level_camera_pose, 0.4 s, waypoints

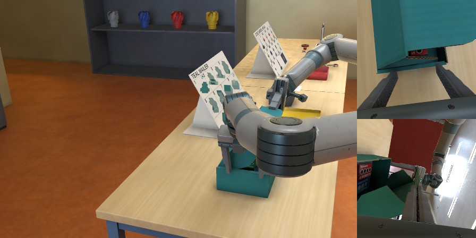R 295 522 1317, -37 0 -93, 10 -99 -4, 2. L 171 639 1109, 12 94 31, 93 0 -37, 90. Base. Camera 1511, -2 38 92, 100 5 0
R574630579463500407510401496002 L543660527512594531593500463090 B500500500

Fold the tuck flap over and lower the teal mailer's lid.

R575635579463500407531406488000 L543660528513594532593500463090
